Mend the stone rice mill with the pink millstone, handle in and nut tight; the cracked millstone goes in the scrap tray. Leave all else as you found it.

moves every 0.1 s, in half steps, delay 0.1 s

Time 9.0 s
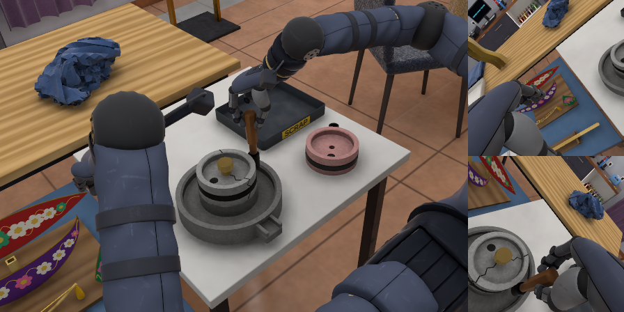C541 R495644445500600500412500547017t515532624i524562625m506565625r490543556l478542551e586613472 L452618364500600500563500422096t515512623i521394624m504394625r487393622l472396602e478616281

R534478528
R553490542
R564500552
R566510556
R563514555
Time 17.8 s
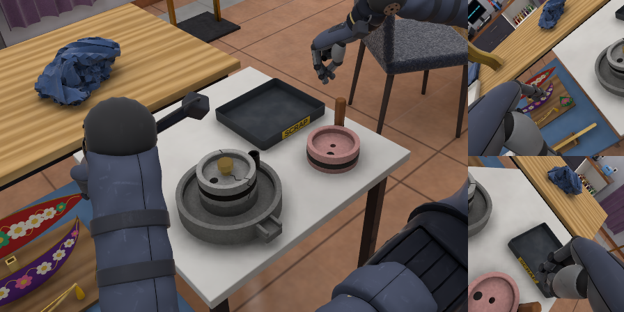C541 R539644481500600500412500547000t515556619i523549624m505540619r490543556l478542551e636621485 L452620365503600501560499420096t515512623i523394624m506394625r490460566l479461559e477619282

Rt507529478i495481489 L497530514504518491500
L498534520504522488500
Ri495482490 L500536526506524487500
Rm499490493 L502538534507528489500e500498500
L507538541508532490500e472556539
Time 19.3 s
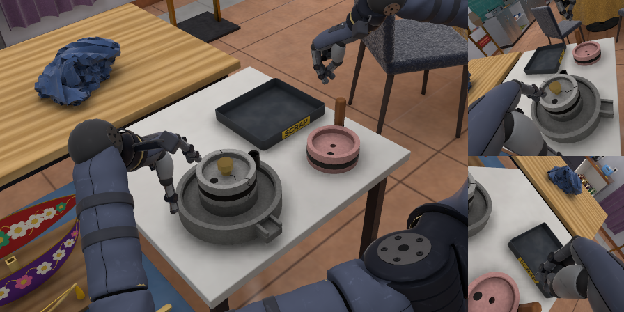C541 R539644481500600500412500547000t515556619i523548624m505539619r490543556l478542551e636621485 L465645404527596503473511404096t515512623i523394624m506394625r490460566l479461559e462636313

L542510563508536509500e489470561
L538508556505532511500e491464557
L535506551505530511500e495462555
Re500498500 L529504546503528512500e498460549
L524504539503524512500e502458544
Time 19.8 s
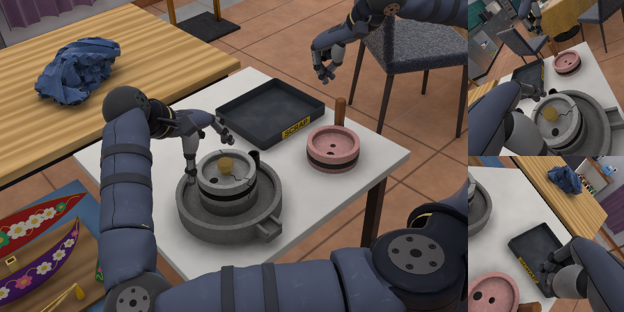C541 R539644481500600500412500547000t515556619i523548624m505539619r490543556l478542551e636621485 L476647421518598501441511420096t515512623i523394624m506394625r490460566l479461559e460628330

L520504532503520512500e503458536
Re504498500 L515502528501518513500e505462530
L509500522501514513500e505466527
L507500519502512511500e506468520
L504502514501510509500
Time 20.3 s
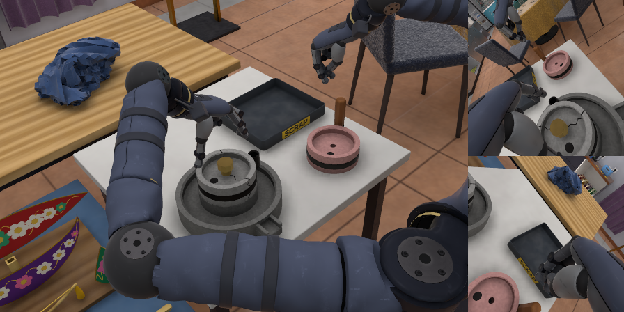C541 R539644481500600500412500547000t515556619i523548624m505539619r490543556l478542551e636620485 L480648430506600500426504433096t515512623i523394624m506394625r490460566l479461559e460617340

L502500511500508507500e505480511
L502500506500504504500
hold
L500500500501500502500
hold
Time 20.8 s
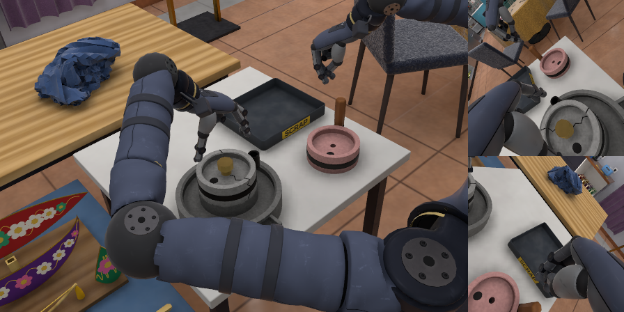C541 R539644481500600500412500547000t515556619i523548624m505539619r490543556l478542551e636620485 L481648433501600500422500437096t515512623i523394624m506394625r490460566l479461559e461613343

hold
L500508500t500498501i500503501m500502500
L502516499t500490501i500513501m500510500
L502522499t500489501i500514501m500512500
L502526499t500486501i501511500m500512500
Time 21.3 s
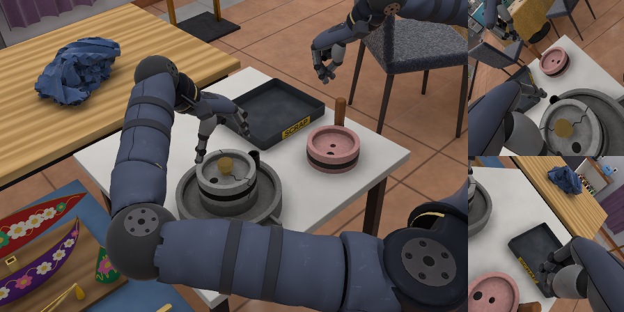C541 R539644481500600500412500547000t515556619i523548624m505539619r490543556l478542551e636620485 L481650433500600500422500437095t515509624i523400626m506397625r490460566l479461559e461614343

L502530499t500488500i501510500m500512500
L500530500t500488500i500510500m500512500e499506498
L501528502t500495500i500503500m500503500
L503528501t501479498i499510499m500510498r500499498l500500498
L502524499t500498500i500502500m500502500r500499500l500500501
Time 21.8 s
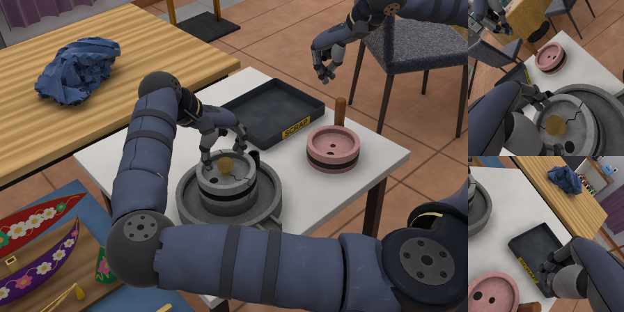C541 R539644481500600500412500547000t515556619i523548624m505539619r490543556l478542551e636620485 L481658433500600500422500437059t515490625i524417626m506416625r490460566l479461559e461616342

L500516500t501480497i499512499m500512498r500499499l500500499
Lt499508500i500497500m500499501r500500501l500500501
hold
Lt499512501
Lt500505500
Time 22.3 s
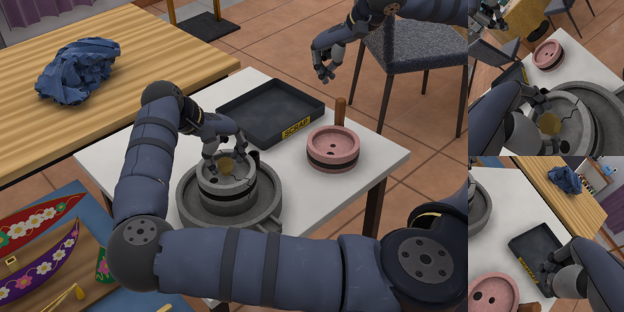C541 R539644481500600500412500547000t515556619i523548624m505539619r490543556l478542551e636620485 L481661433500600500422500437048t515483624i523421625m506421625r490460565l479461559e461618342

Lt500495500i500504500m500504500
Li500505500m500505500
Lt500494500i500505500m500505500
Lt500496500i500505500m500505500
Lt500496500i500505500m500505500
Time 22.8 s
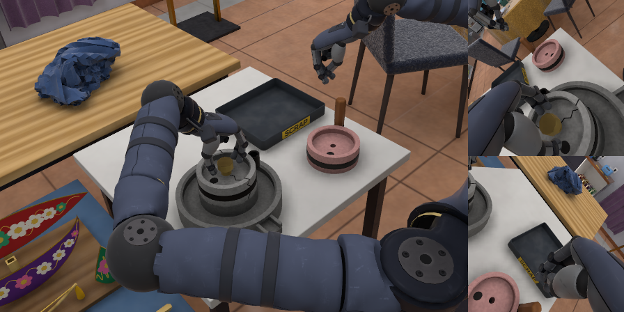C541 R539644481500600500412500547000t515556619i523548624m505539619r490543556l478542551e636620485 L481661433500600500422500437044t515483624i523424625m506424625r490460566l479461559e461618342

Li500505500m501505500
Lt500496500i500504500m501505500
Lt500496500i500504500m500505500
Lt500496500i500504500m500505500
Lt500499500i500504500m500505500
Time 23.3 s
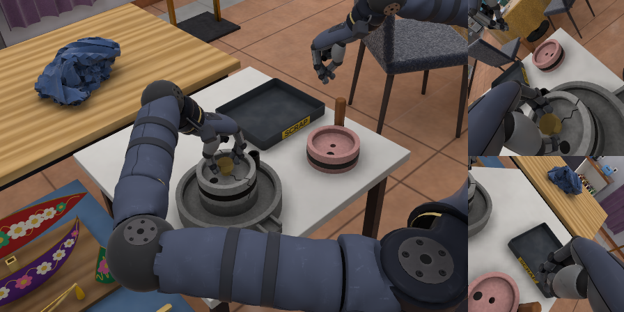C541 R539644481500600500412500547000t515556619i523548624m505539619r490543556l478542551e636620485 L481661433500600500422500437031t515477624i523431625m507432625r490460566l479461559e461618342

Lt500501500i500505500m500500499
Lt501490498i500504499m500505498
Lt503470490i499512496m499513494r500500498l500500498
Lt504463486i498515494m499517493r500500497l501500497
Lt504466487i498516495
L502500499500498500500t504466487i497517494m499517493r500500497l501499497
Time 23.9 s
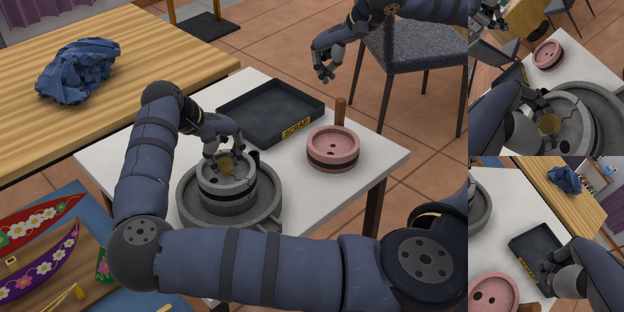C541 R539644481500600500412500547000t515556619i523548624m505539619r490543556l478542551e636620485 L481661433500600500422500437025t515474624i524434625m506434625r490460563l479461557e460618342

L502500499500486500500r500500497
L502500499500474500500l500500498
L500500500500468500500t506461484i498518494m500519492r500500497l500500498
L498500501500466500500t508458480i497520492m500522490l500500498
L498500501500466500500t511454476i497522491m499524488r499499497l500499498e501484478
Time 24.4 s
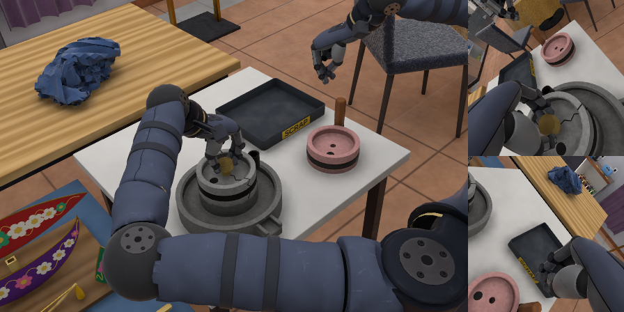C541 R539644481500600500412500547000t515556619i523548624m505539619r490543556l478542551e636620485 L481661433500600500435500424024t511474624i524436625m506434625r491460559l479460554e460617338

L498500501500466500500l500499498
L497500502500464500500m498525488
L498500501500464500500t515455477r500499499l500499499
L498500501500466500500
L498500501500468500500t518455477r500498499
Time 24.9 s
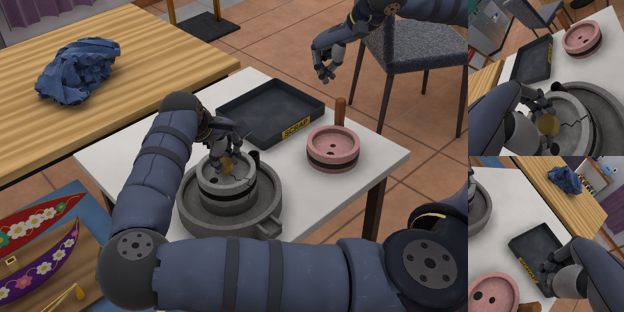C541 R540644481500600500412500547000t515556619i523548624m505539619r490543556l478542551e636621485 L481661433500600500462500407022t507472623i527437624m504434625r490459557l478459551e460614333

L498500501500480500500
L498500501501492502500t519455476i494521491
hold
Lt519454475i493522490
L500500500499494498500
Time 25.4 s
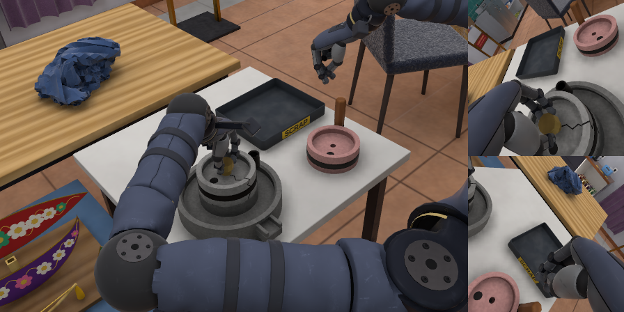C541 R539644481500600500412500547000t515556619i523548624m505539619r490543556l478542551e636621485 L481661433500600501473501404022t511473623i527436625m504435625r490457556l478458551e461613331

L503500501499476498500e503482498
L504500500500456500500t506455476i498528489m502519490
L511500498498446501500t499457477m502516491
L512500500500444500500t494458478m502514492
L513500501500444500500
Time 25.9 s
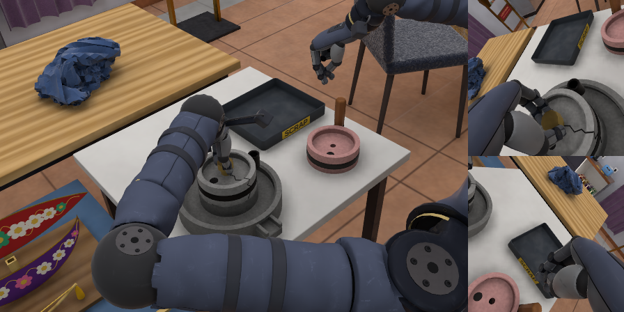C541 R539644481500600500412500547000t515556619i523548624m505539619r490543556l478542551e636620485 L479661433500600500507500400020t529471623i520432625m504441624r490457556l478458551e461609330

L513500501500444500500t492458478
R504500502 L512500504500444500500
L510500505499444498500t491458478e508476540
L510500505499446498500
L508502505498446501500
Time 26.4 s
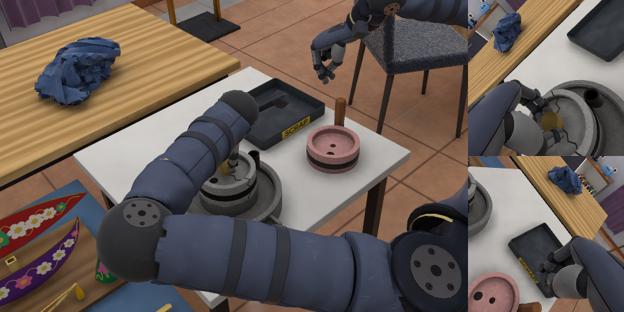C541 R539644480500600500412500547000t515556619i523548624m505539619r490543556l478542551e636620485 L480661432500600501556500417023t522472624i521432625m504438625r490457556l478458551e463604336

L505502504498446501500t497457478i499528489m501520490
L504502502500444500500e515480554
L504502502500442500500
L504502502497442499500i491522491m497523489
L503500501497444499500t512457478i490519491m496524488
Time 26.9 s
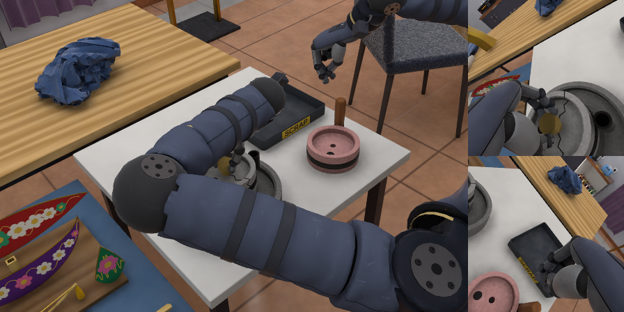C541 R540644481500600500412500547000t515556619i523548624m505539619r490543556l478542551e637620485 L481661433500600501590501456021t506472623i530439624m509433625r490457556l478458551e466599349

L501500497497446499500t516457479m498526487e522488550
R498498497 L498500494499444498500
L498500494500444500500i496524490
L501502497498446501500e522492543
L500502500497446499500e529480543
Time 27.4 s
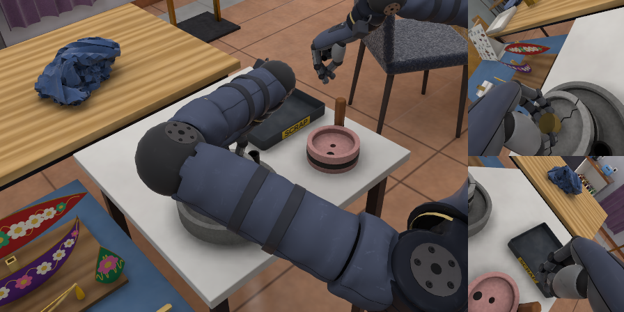C541 R539644481500600500412500547000t515556619i523548624m505539619r490543556l478542551e636620485 L481661433500600501600500507022t513473624i525435625m501437624r490457556l478458551e471597362

R502500499 L500502500499444498500t507459481i494524490m504520490e536472541
L500502500500444500500t507460481m504519490e533476538
L500502500500446500500t507459481e530486536
L501502502500450500500t507455477i496527488m501521489e527486532
L499502503500468500500i496527489
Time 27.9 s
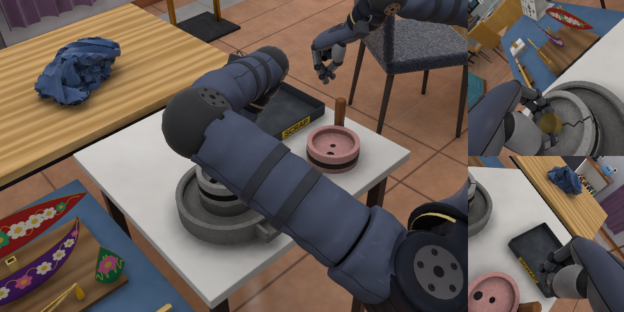C541 R540644480500600500412500547000t515556619i523548624m505539619r490543556l478542551e636620485 L481661432500600500583500555023t514473624i524434625m504437624r490457556l478458551e479592373

L498502501i493527488
Li488527487m505519489
hold
R498500501 L495500503t508460480i499527490m504517491
L493496511t509463483m498512494
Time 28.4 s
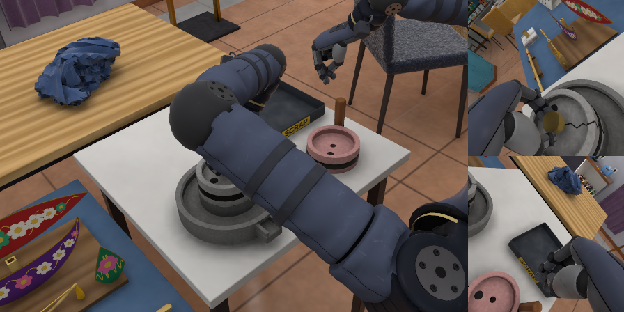C541 R540644480500600500412500547000t515556619i523548624m505539619r490543556l478542551e636620485 L482661431500600500577501563021t511471623i522434625m510438624r490457556l478458551e481591375

L496494512t512466485i498522491m496510495
L496492509t513468487i499520492
Lt514470488i499520493
Lt514471489i499520493
Lt515471489
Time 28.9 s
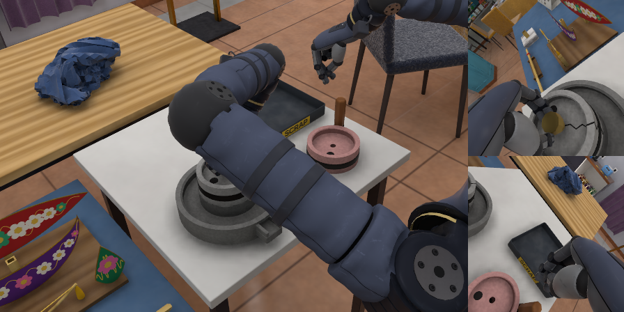C541 R540644480500600500412500547000t515556619i523548624m505539619r490543556l478542551e636620485 L482661431500600499577501563021t508471623i521433625m507438624r490457556l478458551e481590375

Lt511478493i500515495m500508497
L496496509t504492499i499505499m500503499
L496498509503504501500t499500500i499499500m500499500
L496500509502524499500t499502500i499498500m500498500
L496500509502546499500t500503500i500497500m500497500e492486476
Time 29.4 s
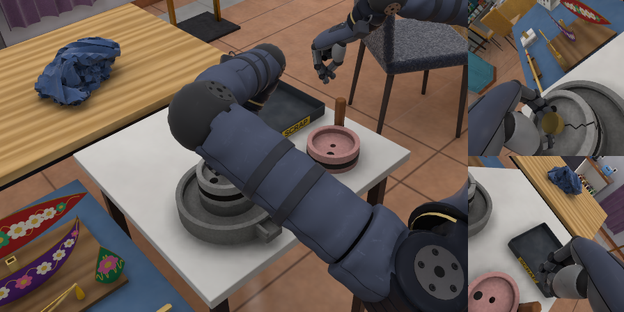C541 R540644481500600500412500547000t515556619i523548624m505539619r490543556l478542551e637620485 L481661432500600499579500561024t508473623i521431625m507436625r490457556l478458551e481590375

L497500507502570499500t501504500i500497500m500497500
L499498503500590500500t505513500i501489500m500488500r500502504l501502502
L500498500501596502500t506516500i502485500m500481499r500501503l501502503e468492430
L502498499503596501500t505511501i502490500m500484500r500502507l500502506
L502498499500596500500i502497500m500494500l500501505
